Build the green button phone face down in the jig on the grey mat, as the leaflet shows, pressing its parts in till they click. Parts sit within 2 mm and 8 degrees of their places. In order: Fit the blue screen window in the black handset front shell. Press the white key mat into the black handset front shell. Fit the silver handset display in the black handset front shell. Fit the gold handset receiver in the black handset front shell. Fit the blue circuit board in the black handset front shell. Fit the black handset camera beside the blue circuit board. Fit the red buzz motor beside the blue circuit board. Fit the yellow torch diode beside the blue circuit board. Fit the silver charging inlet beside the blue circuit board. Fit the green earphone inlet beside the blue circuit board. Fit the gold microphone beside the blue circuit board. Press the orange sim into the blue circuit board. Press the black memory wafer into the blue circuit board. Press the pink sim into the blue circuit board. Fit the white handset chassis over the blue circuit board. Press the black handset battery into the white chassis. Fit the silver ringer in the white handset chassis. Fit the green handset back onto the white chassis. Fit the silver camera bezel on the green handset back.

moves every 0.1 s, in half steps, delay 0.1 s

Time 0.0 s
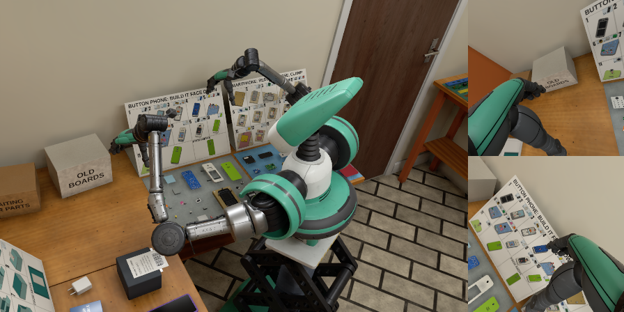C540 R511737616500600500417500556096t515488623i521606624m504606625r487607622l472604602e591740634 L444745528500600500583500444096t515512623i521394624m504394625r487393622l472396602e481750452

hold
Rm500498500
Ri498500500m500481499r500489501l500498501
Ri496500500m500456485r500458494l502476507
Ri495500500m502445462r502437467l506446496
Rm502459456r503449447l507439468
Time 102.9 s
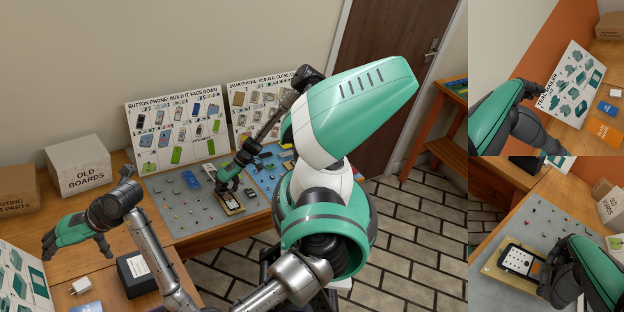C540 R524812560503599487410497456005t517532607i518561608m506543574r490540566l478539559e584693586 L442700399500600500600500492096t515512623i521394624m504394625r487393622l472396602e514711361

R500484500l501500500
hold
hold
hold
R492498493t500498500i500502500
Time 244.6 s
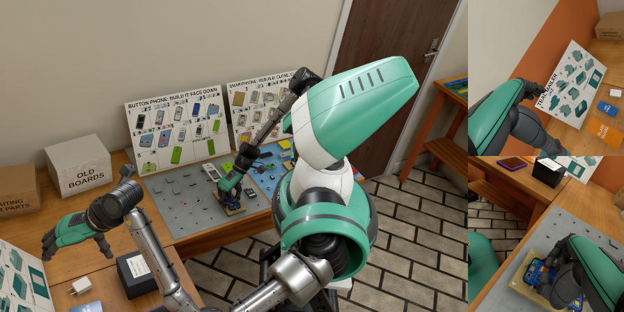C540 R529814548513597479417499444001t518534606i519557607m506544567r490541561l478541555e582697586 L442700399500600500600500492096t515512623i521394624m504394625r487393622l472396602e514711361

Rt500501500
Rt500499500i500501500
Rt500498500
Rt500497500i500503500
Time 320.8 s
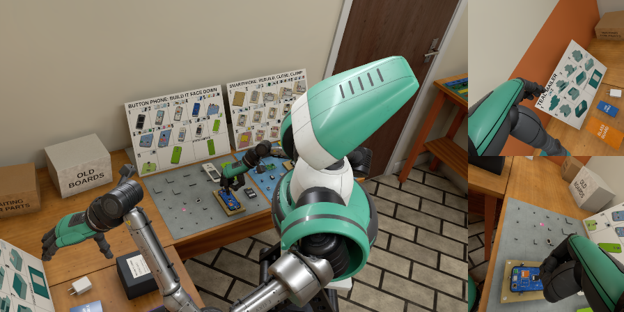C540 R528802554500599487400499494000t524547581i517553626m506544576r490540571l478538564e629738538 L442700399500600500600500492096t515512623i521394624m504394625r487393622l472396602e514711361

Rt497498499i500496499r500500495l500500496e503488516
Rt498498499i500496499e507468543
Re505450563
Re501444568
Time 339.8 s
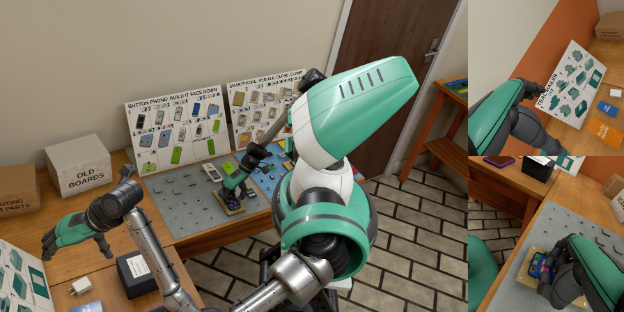C540 R532813550511597478411500455001t517534606i518557608m506544567r490541560l478541554e590697586 L442700399500600500600500492096t515512623i521394624m504394625r487393622l472396602e514711361

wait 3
R500500500
hold
hold
R500500500500500498500
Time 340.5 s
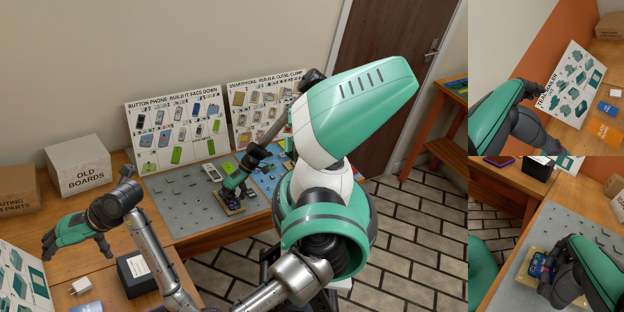C540 R532813550511597478411500455001t517534606i518557608m506544567r490541560l478541554e590697586 L442700399500600500600500492096t515512623i521394624m504394625r487393622l472396602e514711361

hold
hold
R500500500t500501500l501500501
Ri500499500l500500501
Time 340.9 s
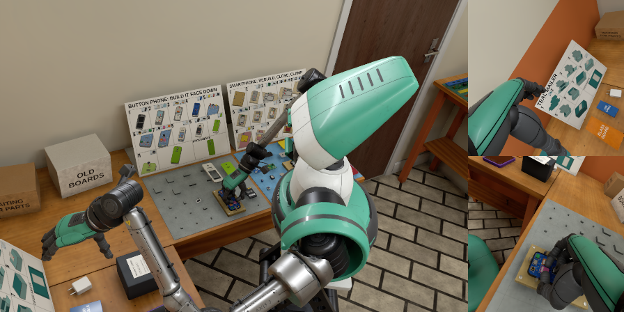C540 R532813550512597478411501455001t517534606i518557608m506544567r490541560l478541554e590697586 L441700399500600500600500492096t515512623i521394624m504394625r487393622l472396602e514711361

Rt500499500i500501500l500500499
Rt500499500i500502500l500500499
Rt500497500i500503500
Ri499504500m500500502r500500502l500500502
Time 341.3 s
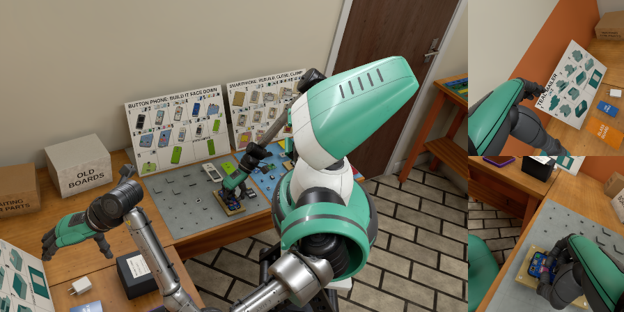C540 R532814550512597478411501455004t517533606i518559608m506544567r490541560l478541554e590697586 L442700399500600500600500492096t515512623i521394624m504394625r487393622l472396602e514711361

Rm500499505r500499503
Rm500500502r500498503
Ri500501500m500500502r500499503l500500502
Rm500500502
R500496500m500499503
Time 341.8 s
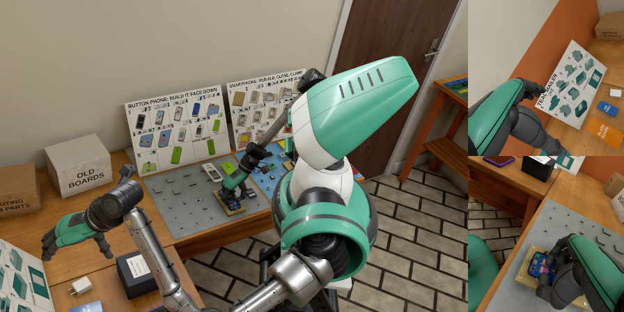C540 R532813550512597478411501455007t517531606i518562608m506544571r490539564l478541557e590697586 L442700399500600500600500492096t515512623i521394624m504394625r487393622l472396602e514711361

R500490500m500500502r500501502l501500501
R500484500m500500502
R500488500
R500494500l500499501
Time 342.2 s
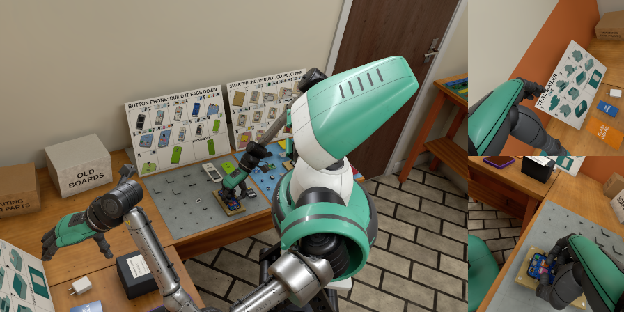C540 R532812550512597478411501455007t517531606i518563608m506543573r490540566l478541558e591696585 L441700399500600500600500492096t515512623i521394624m504394625r487393622l472396602e514711361

hold
hold
Rl501499501
hold
Re512508497
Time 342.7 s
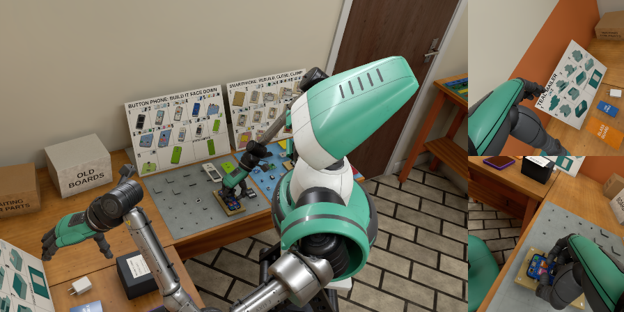C540 R532811550512597478411501455007t517531606i518563608m506543574r490541566l479539559e592695585 L441700399500600500600500492096t515512623i521394624m504394625r487393622l472396602e514711361

hold
hold
hold
hold
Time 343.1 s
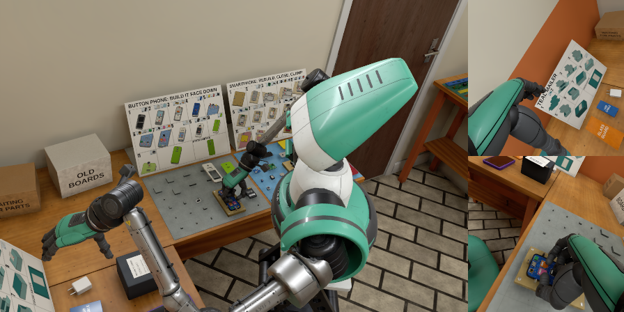C540 R532811550512597478411501455007t517531606i518563608m506543574r490541566l479539560e593696585 L442700399500600500600500492096t515512623i521394624m504394625r487393622l472396602e514711361

hold
R504502502506488502500t500505500i500495500
R506504504514476505500
R508504507518472505500
R506506504516474505500t500501500i500499500
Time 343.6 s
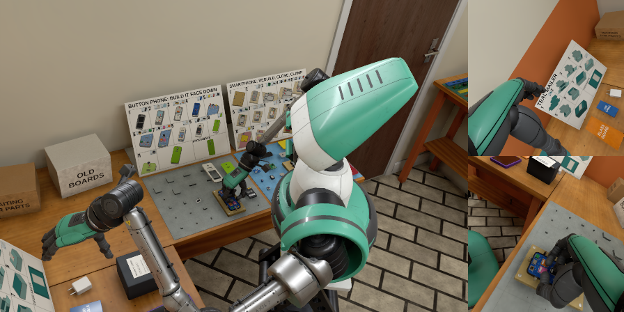C540 R533812551512598485416502446001t517535606i518559608m506543574r490541566l479539560e592696585 L442700399500600500600500492096t515512623i521394624m504394625r487393622l472396602e514711361

R504508504510482503500t501500499i501496498m500500499r500500499l500500499
R502510502t500498500i500499500m500501500l500501500
R502508500t500500499i500498499l500501500
R500506500t500505498i501495498m500500498r500500498l500500499e488500501
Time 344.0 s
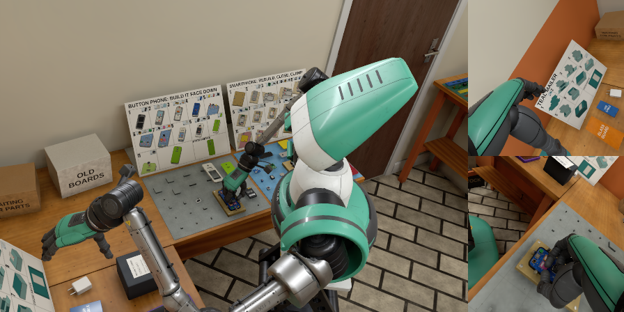C540 R534814552511599492422504438000t518535606i519557607m506543574r490540566l479539559e590696586 L441700399500600500600500492096t515512623i521394624m504394625r487393622l472396602e514711361

R500504500500498500500t500501500i500499500m500500501r500499500l500499500e488496501
Rt500500501i500502501m500500501r500500501e492498501
R500500500500498500500i499505502l500500501
R502500500
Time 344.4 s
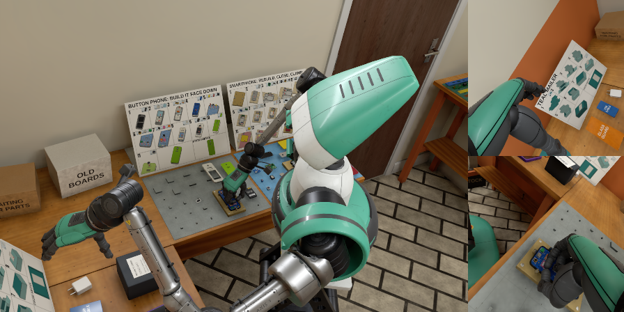C540 R534814552511599492422504437000t518537606i519555607m506544574r490540566l479539559e589696586 L442700399500600500600500492096t515512623i521394624m504394625r487393622l472396602e514711361

Ri499503502
R500500500
R498500500
R498502498
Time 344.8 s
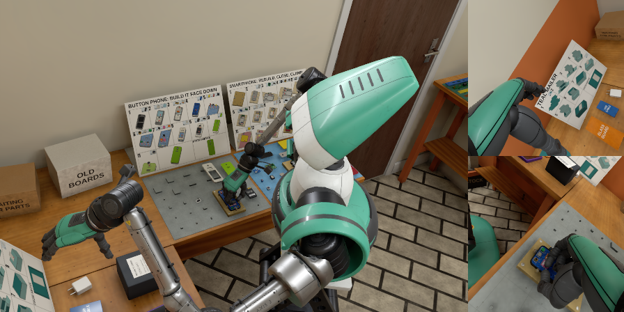C540 R534814552511599492423504437000t518536606i519557608m506544574r490540566l478539560e589696586 L442700399500600500600500492096t515512623i521394624m504394625r487393622l472396602e514711361

Ri499502501
hold
R502500500i499503502
hold
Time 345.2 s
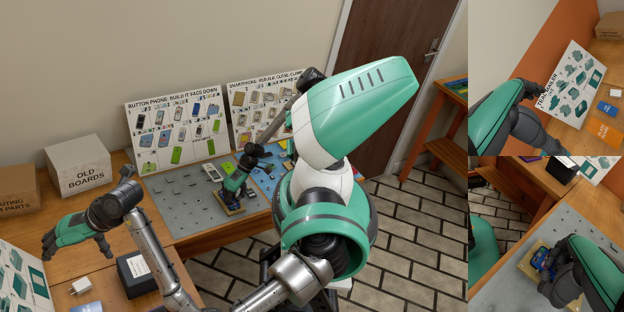C540 R534814552511599492423504437000t518536606i519557607m506544574r490540566l478539560e589696586 L442700399500600500600500492096t515512623i521394624m504394625r487393622l472396602e514711361

R500502500i499503502
R500504500
R500506500
R500506500e490498503
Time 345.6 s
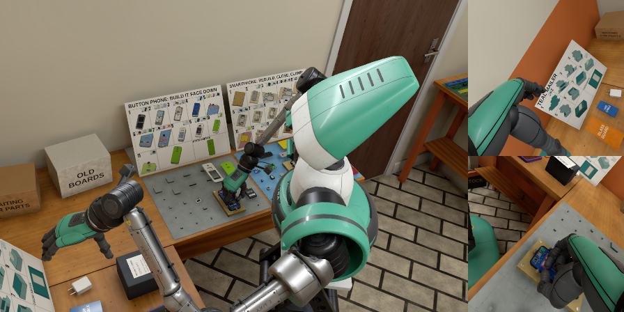C540 R534814552511599492423503437000t518536606i519557607m506544574r490540566l478539560e589696586 L442700399500600500600500492096t515512623i521394624m504394625r487393622l472396602e514711361

Re488498503
Ri499504503
R502500500
R502492500t499496501i498508504
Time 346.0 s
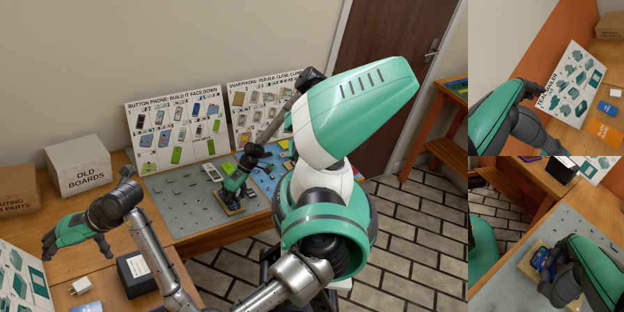C540 R534814552511599492423503437000t518536606i519557607m506544574r490540566l478539560e588695586 L442701399500600500600500492096t515512623i521394624m504394625r487393622l472396602e514711361

R500488500t499491501i497515503
R500486500t500490501i498515500
R500482500t500493501i499505498
R500482500t500497500i500498498
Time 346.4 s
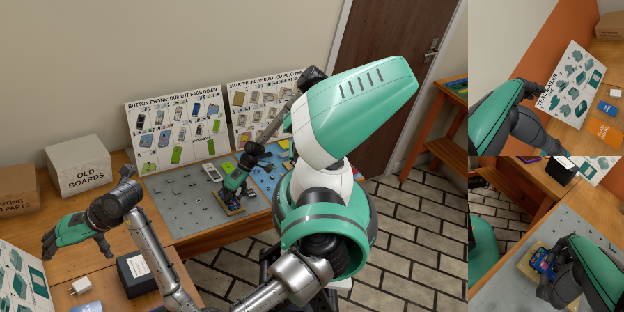C540 R534812552511599492423504437015t517528607i516572609m506544574r490540566l478539560e590694586 L441700399500600500600500492096t515512623i521394624m504394625r487393622l472396602e514711361

R500488500i501496499
Rt500500499
hold
hold
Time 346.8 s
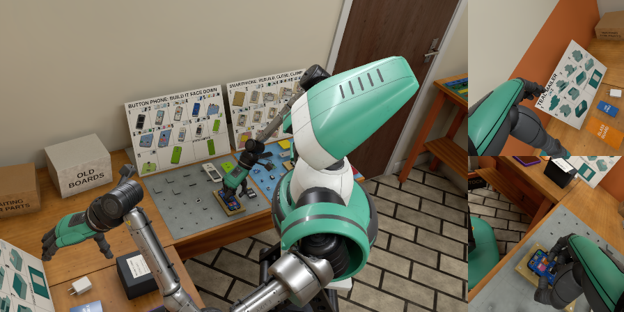C540 R534810552511599492423504437015t517526607i517568608m506544574r490540566l478539560e591693586 L442700399500600500600500492096t515512623i521394624m504394625r487393622l472396602e514711361

R495476512
R488452523t500497500i500503500
R486446533t499491501i499508500
R481452537t498489501i498510500
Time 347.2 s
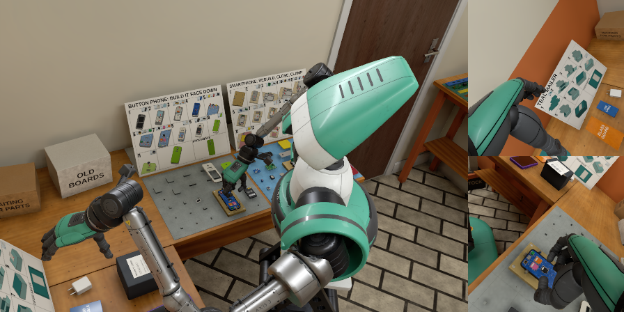C540 R532803556511599492423504437020t517523607i517571608m506544574r490540566l478539560e596690585 L442700399500600500600500492096t515512623i521394624m504394625r487393622l472396602e514711361

R479456541t499492501
R479462539
R486476525
hold
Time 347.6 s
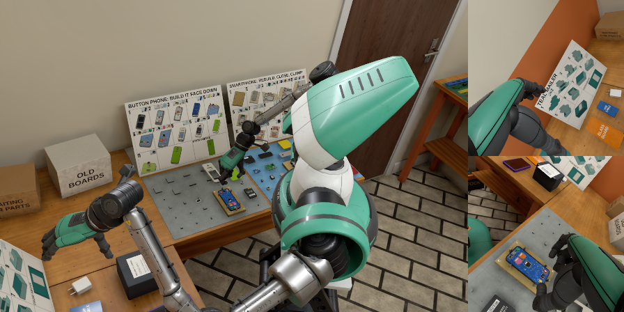C540 R528795563511599492423504437031t516515608i516579608m506544574r490540566l478539560e598688584 L441700399500600500600500492096t515512623i521394624m504394625r487393622l472396602e514711361

hold
hold
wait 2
R500500502502502500500
R499502510504504500500
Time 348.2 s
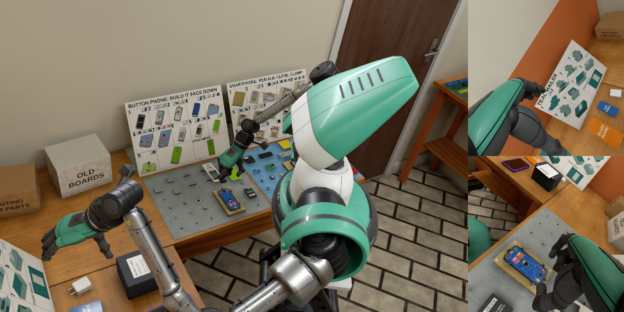C540 R528795563511599492422504437031t516515608i516579608m506544574r490540566l478539560e598688584 L441700399500600500600500492096t515512623i521394624m504394625r487393622l472396602e514711361

R499506518508504499500
R498510530512506497500
R495510538516510497500
R492510548518514497500e500500500
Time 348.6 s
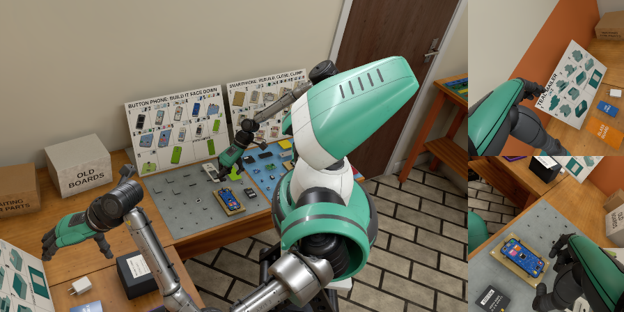C540 R527797569513599500420510441031t516515608i516579608m506544574r490540566l478539560e597687584 L442700399500600500600500492096t515512623i521394624m504394625r487393622l472396602e514711361

R488510555522516500500
R483508563524518504500
R477504567525518508500
R471498568525518510500
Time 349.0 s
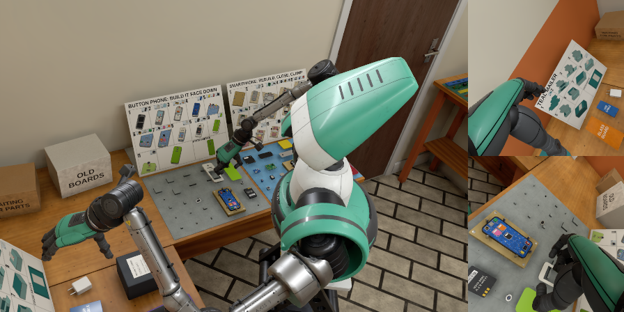C540 R525799580512599512414516452031t516515608i516579608m506544574r490540566l478539560e597687584 L442700399500600500600500492096t515512623i521394624m504394625r487393622l472396602e514711361

R465492566525516514500
R459488561523516520500
R454482555518512523500
R451478545512508527500e488502503
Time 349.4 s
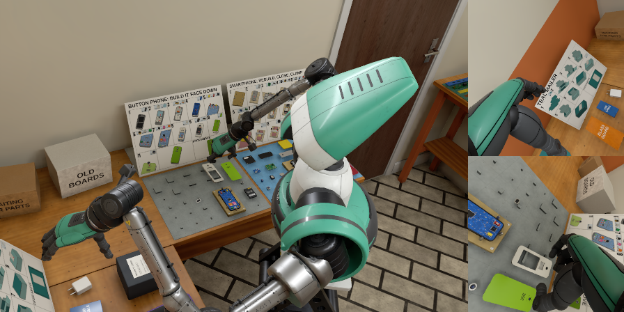C540 R515796595502596528407511466031t516515608i516579608m506544574r490540566l478539560e594686585 L441700399500600500600500492096t515512623i521394624m504394625r487393622l472396602e514711361

R449474534508504529500e488500503
R452474521502500526500e486496503
R455478507496494524500e484502503
R460480493493490520500e484502503
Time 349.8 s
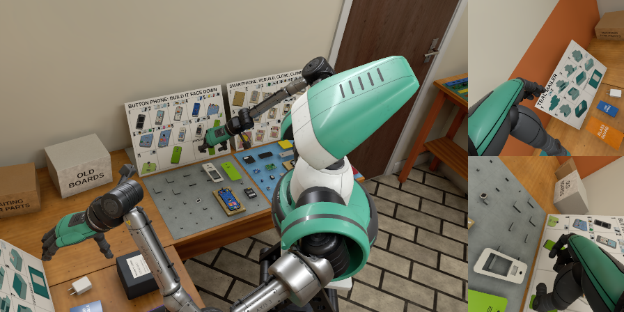C540 R504791599484594529406494467031t516515608i516579608m506544574r490540566l478539560e591685586 L442700399500600500600500492096t515512623i521394624m504394625r487393622l472396602e514711361

R471484482487486515500e490500501
R482488477483484509500e490502501
R494498471482482501500e490500501
R502502470482484495500e490500501
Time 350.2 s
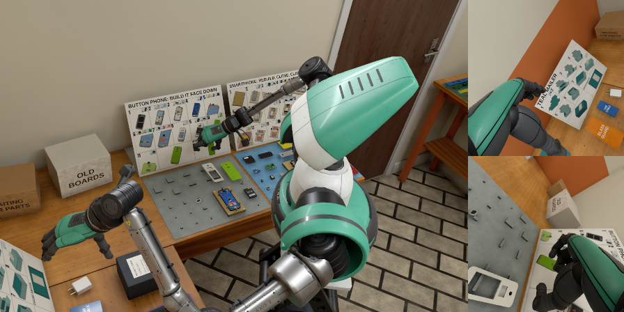C540 R500789594475595517411484458031t516515608i516579608m506544574r490540566l478539560e588686586 L442701399500600500600500492096t515512623i521394624m504394625r487393622l472396602e514711361

R512508469483484491500e490500501
R520512471483486487500e492504501
R524512478485486483500e492504501
R527514484487488481500
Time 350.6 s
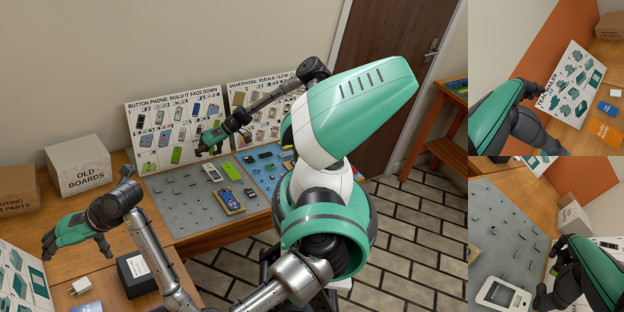C540 R503792588483598503414486450031t516515608i516579608m506544574r490540566l478539560e586686586 L441700399500600500600500492096t515512623i521394624m504394625r487393622l472396602e514711361

R527514488489492479500
R527514490493494481500
R523512494495496484500
R518508495497496488500
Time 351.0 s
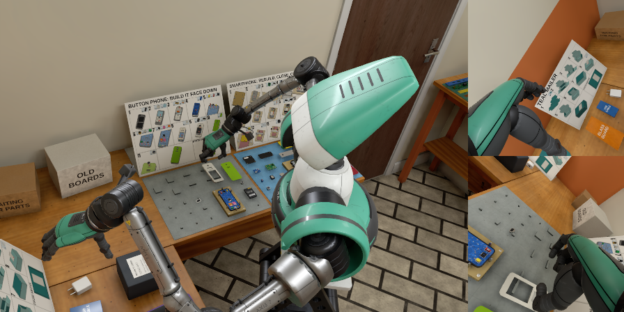C540 R509795585496600497416495446031t516515608i516579608m506544574r490540566l478539560e585687586 L441700399500600500600500492096t515512623i521394624m504394625r487393622l472396602e514711361

R512504497499498492500
R508502499
R504500500500500498500
hold
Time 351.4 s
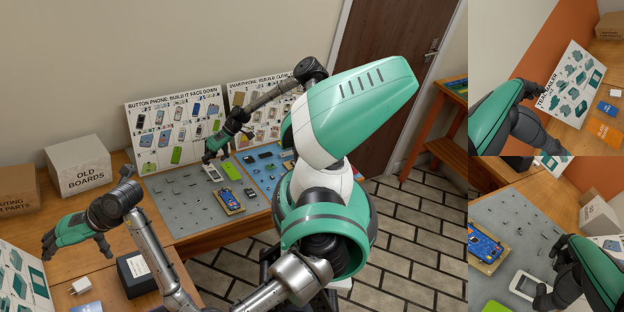C540 R511795585499600497416498446031t516515608i516579608m506544574r490540566l478539560e584686586 L442700399500600500600500492096t515512623i521394624m504394625r487393622l472396602e514711361

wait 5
R500498500
hold
hold
hold
R497534514498500500500
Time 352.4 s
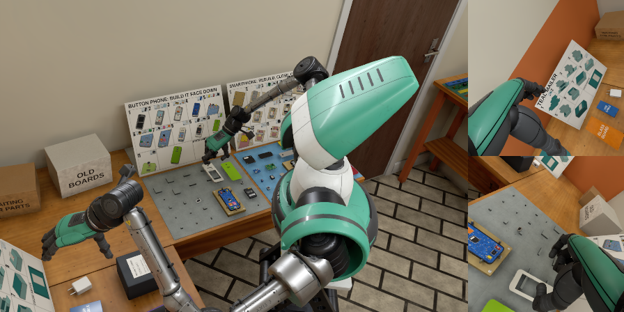C540 R511795585500600497416498446031t516515608i516579608m506544574r490540566l478539560e585686586 L442700399500600500600500492096t515512623i521394624m504394625r487393622l472396602e514711361

R494568530
R491590539498500500500
R493584540
R496554524
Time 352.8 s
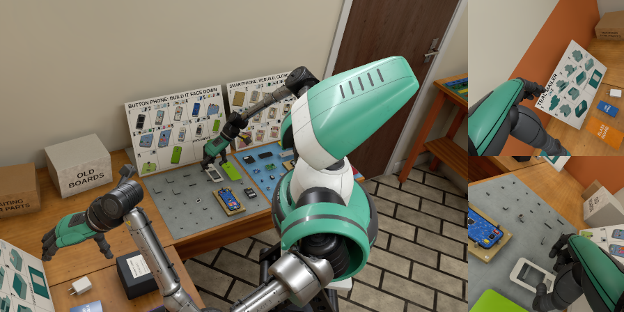C540 R510811592500600495416497446031t516515608i516579608m506544574r490540566l478539560e577701586 L441700399500600500600500492096t515512623i521394624m504394625r487393622l472396602e514711361

R499520510
hold
hold
R500498498
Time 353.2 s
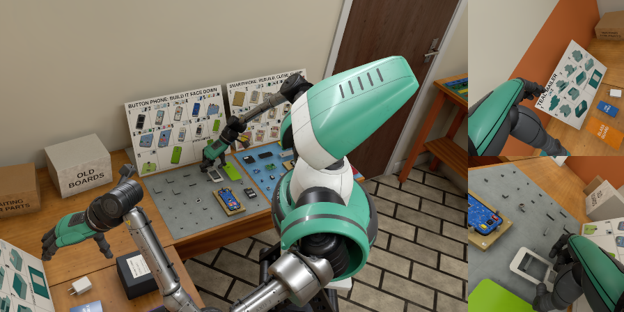C540 R510813593500600495416497446031t516515608i516579608m506544574r490540566l478539560e576703586 L442700399500600500600500492096t515512623i521394624m504394625r487393622l472396602e514711361

hold
R498506500
R498518500
R500522498
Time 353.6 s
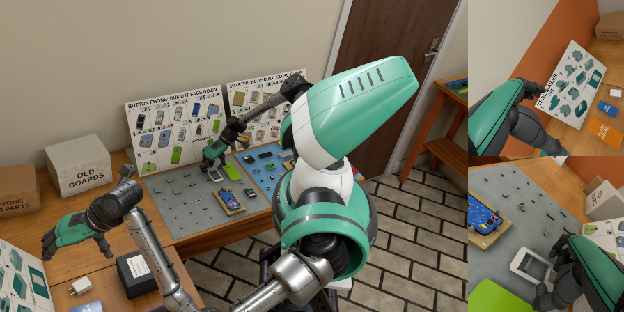C540 R509815593500600495416497446031t516515608i516579608m506544574r490540566l478539560e576704585 L441700399500600500600500492096t515512623i521394624m504394625r487393622l472396602e514711361

R500514500
R500506500
hold
hold
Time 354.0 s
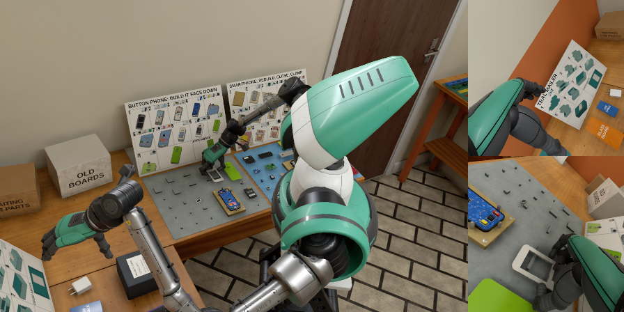C540 R509817593500600495416497446031t516515608i516579608m506544574r490540566l478539560e575706585 L442700399500600500600500492096t515512623i521394624m504394625r487393622l472396602e514711361

hold
Rt501504499i501495500
hold
Rt500504499
Rt499502499i500499499
Rt499504499i500496498m500500498r500500498l501500499
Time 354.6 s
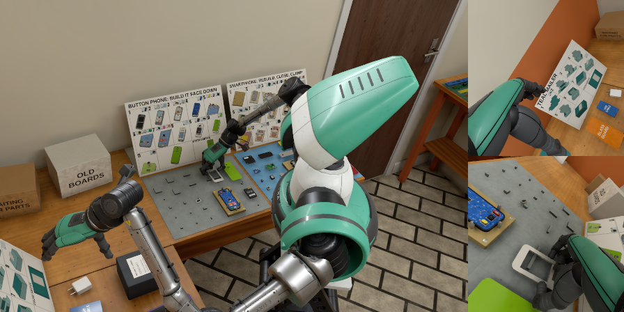C540 R509817593500600495416497446027t517517607i516576608m506544574r490540566l478539560e575706585 L441700399500600500600500492096t515512623i521394624m504394625r487393622l472396602e514711361

Rt500506499i500494498m500500497r500500497l501500497
Rm500500497
Ri501495499m500500497r500500497l501500497
Rm500500497r500500497l501500498
